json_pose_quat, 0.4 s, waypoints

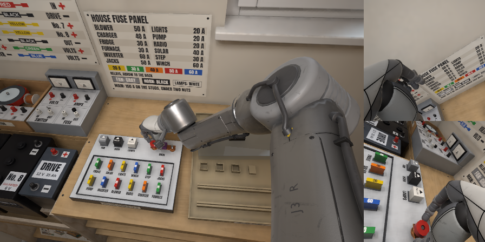R 699 -57 69, -1 1 -100, 58 81 0, 19, tips 15 27 135, 16 76 135, 7 47 80, -11 44 71. L 688 70 619, 0 0 -100, -100 0 0, 104, tips 9 10 133, 25 -112 135, 7 -113 135, -11 -113 131. Base. Camera 257 -187 711, 65 4 -76, 2 -100 -3
{"right": {"position": [0.699, -0.057, 0.069], "rotation": [0.006, -0.306, -0.952, -0.001], "gripper": 0.019, "thumb": [0.015, 0.027, 0.135], "index": [0.016, 0.076, 0.135], "middle": [0.007, 0.047, 0.080], "ring": [-0.011, 0.044, 0.071]}, "left": {"position": [0.688, 0.070, 0.619], "rotation": [0.000, 0.707, -0.707, -0.001], "gripper": 0.104, "thumb": [0.009, 0.010, 0.133], "index": [0.025, -0.112, 0.135], "middle": [0.007, -0.113, 0.135], "ring": [-0.011, -0.113, 0.131]}, "base": [0.000, 0.000, 0.000]}

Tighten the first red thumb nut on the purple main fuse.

{"right": {"position": [0.698, -0.058, 0.068], "rotation": [0.005, -0.305, -0.952, -0.001], "gripper": 0.000, "thumb": [0.016, 0.036, 0.134]}, "base": [0.000, 0.000, -0.001]}
